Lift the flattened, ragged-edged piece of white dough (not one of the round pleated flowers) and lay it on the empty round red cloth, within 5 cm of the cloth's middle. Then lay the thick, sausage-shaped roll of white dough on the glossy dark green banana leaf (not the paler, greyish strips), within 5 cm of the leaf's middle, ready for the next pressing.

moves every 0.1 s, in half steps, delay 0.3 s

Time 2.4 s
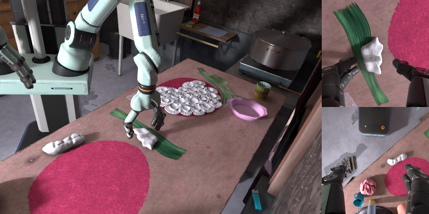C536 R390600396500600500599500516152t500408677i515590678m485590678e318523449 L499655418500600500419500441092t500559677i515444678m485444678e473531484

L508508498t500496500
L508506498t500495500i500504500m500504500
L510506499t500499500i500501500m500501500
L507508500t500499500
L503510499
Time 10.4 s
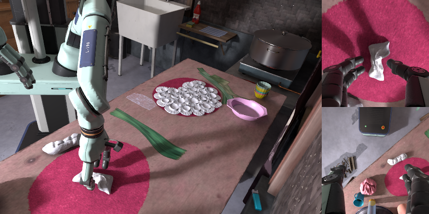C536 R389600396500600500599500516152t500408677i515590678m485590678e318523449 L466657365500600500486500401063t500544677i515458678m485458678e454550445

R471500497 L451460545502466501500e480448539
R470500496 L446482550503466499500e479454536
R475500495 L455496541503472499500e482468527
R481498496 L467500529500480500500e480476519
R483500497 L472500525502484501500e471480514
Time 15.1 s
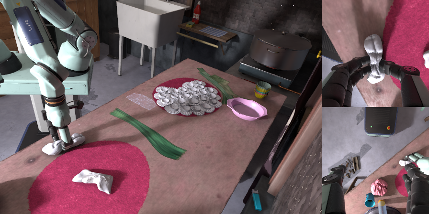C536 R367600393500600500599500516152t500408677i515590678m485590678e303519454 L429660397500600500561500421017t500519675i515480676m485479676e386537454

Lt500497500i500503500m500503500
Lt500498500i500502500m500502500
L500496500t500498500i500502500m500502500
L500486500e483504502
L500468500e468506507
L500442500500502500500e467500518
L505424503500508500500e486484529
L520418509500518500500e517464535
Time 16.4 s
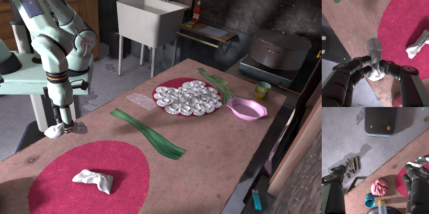C536 R367600393500600500599500516152t500408677i515590678m485590678e303519454 L435639400500600499547500412019t500521676i515479678m485479678e385531462

L565498528500538500500e577472519
L566498529500538500500e572478519
L564498530500538500500e564484516
L562500529501536498500e562486517
L565500528501536498500m500503499e562488517
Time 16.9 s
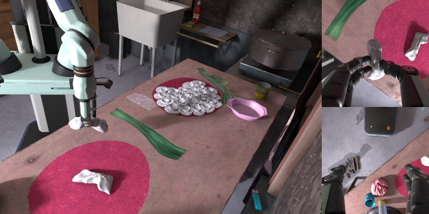C536 R367600393500600500599500516152t500408677i515590678m485590678e303519454 L451637407500600500517500401019t500520676i515479678m485479678e404522467

L566498529500538500500e559492518
L565498528500538500500e556494519
L563500527500536500500
L564500525500536500500
L566500526498536499500
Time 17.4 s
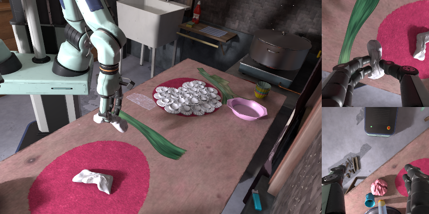C536 R367600393500600500599500516152t500408677i515590678m485590678e303519454 L470637415500600500478500403018t500520676i515480678m485479678e421519472

L563504527498538499500
L564512530501536498500
L568520530501534498500
L565526528500528500500
L552526523500516500500
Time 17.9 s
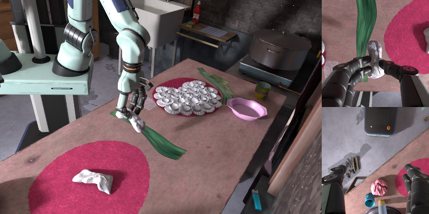C536 R367600393500600500599500516152t500408677i515590678m485590678e303519454 L488638423500600500445500416018t500520676i515480678m485479678e436518476

L533520514498506499500
L512510507
hold
hold
hold
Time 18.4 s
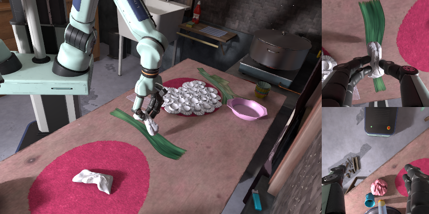C536 R367600393500600500599500516152t500408677i515590678m485590678e303519454 L501644428500600500432500427018t500520676i515480678m485479678e447522475

L502516501
L503536502
L502546504
L501544503
L499538502
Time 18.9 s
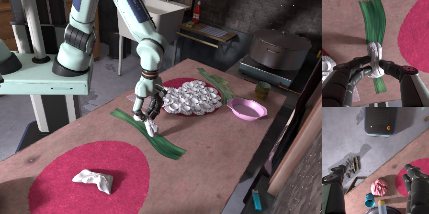C536 R367600393500600500599500516152t500408677i515590678m485590678e303519454 L501647429500600500432500427018t500520676i515480678m485480678e447522475

L498532499500500500500
L500520500t500503500i500497500m500497500
L500510500t500514501i500488501m500488501
Lt500520501i500482501m500482501
Lt500517500i500484500m500484500
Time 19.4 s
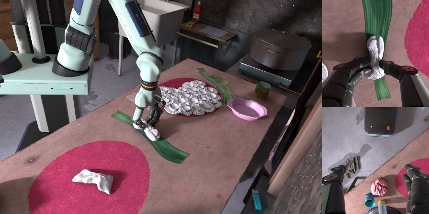C536 R367600393500600500599500516152t500408677i515590678m485590678e303519454 L502658429500600500432500427017t500520676i515480678m485480677e450527469

hold
hold
L500488500t500501500i500499500m500499500
L500474500t500504500i500496500m500496500
L499450502t500507500i500493500m500493500
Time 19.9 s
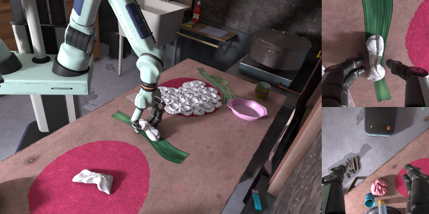C536 R367600393500600500599500516152t500408677i515590678m485590678e303519454 L501659429500600500432500427057t500540676i515461678m485461678e450528468

L498430503t500510500i500490500m500490500
L490410506t500511500i500489500m500489500
L481400510t500511500i500489500m500489500
L472404516t500511500i500489500m500489500
L469414521i500492500m500492500e494468582
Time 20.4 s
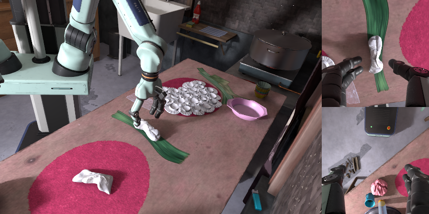C536 R367600393500600500599500516152t500408677i515590678m485590678e303519454 L501646429500600500432500427074t500549676i515453678m485453678e448523474

L473432519e511478580
L479448516
L488472509
L494490503
hold
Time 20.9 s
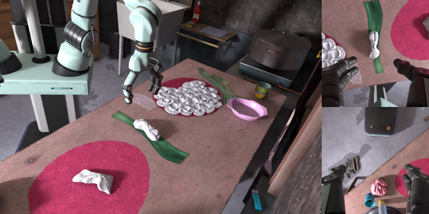C536 R367600393500600500599500516152t500408677i515590678m485590678e303519453 L494623434501600499432500427099t500561676i515440678m485440678e446514496

hold
L500500500
hold
hold
hold
